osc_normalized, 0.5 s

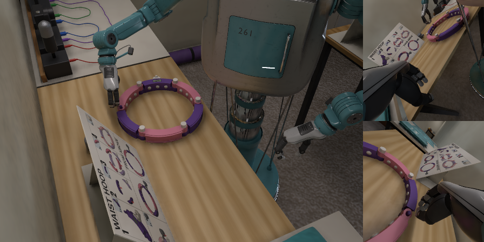R 275 -460 85, 0 0 -100, 91 42 -1, 12, tips 16 34 123, 21 61 124, 3 62 125. L 350 175 118, 0 0 -100, -37 93 0, 32, tips 15 -23 124, 22 -70 126, 4 -71 126. Base. Camera 1073 71 897, -67 -23 -70, -33 94 0

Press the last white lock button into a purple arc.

[-0.086, 0.047, -0.084, -0.008, -0.010, 0.027, 0.99, -0.001, -0.038, 0.019, -0.004, 0.026, 0.016, 0.002, 0.014, 0.007, 0.000, 0.000, 0.000, 0.000, 0.000, 0.000, 0.32, 0.000, 0.000, 0.000, 0.000, 0.000, 0.000, 0.000, 0.000, 0.000, 0.000, 0.000, 0.000]
